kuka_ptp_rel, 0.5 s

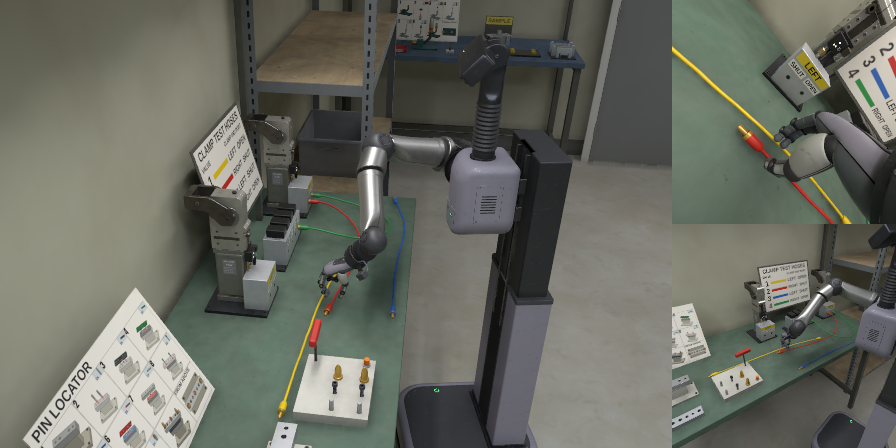R joints 109 -14 58 87 78 75 -55, 459 158 893, 2 -1 -100, 93 -37 2, 24, tips 12 21 104, 20 58 106, 6 58 105, -9 34 55. Torso joints 770. Base. Camera 548 1599 1893, -6 -88 -48, -100 6 1

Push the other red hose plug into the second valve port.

PTP_REL {A1 -7.09, A2 -1.59, A3 -0.04, A4 -5.79, A5 -4.91, A6 0.88, A7 -1.12}
GRIP(23.5)
